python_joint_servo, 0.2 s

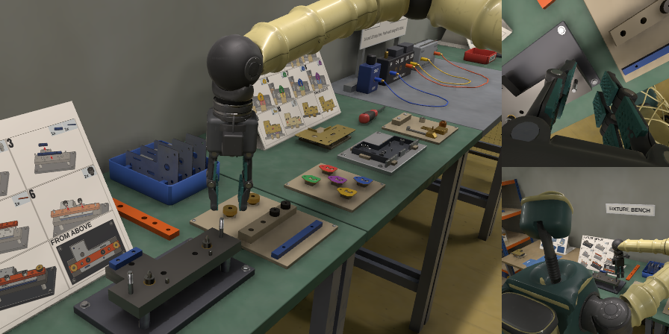R joints 102 30 76 110 96 79 -49, 664 6 142, 1 0 -100, -79 -61 -1, 35. Torso joints 630. Camera 186 718 594, 47 -77 -42, -84 -54 5
arm.servo_j([1.772, 0.518, 1.324, 1.919, 1.681, 1.373, -0.854])
arm.gripper.move(0.035)
torso.move(0.630)

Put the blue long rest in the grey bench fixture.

arm.servo_j([1.778, 0.591, 1.307, 1.989, 1.672, 1.370, -0.700])
torso.move(0.628)
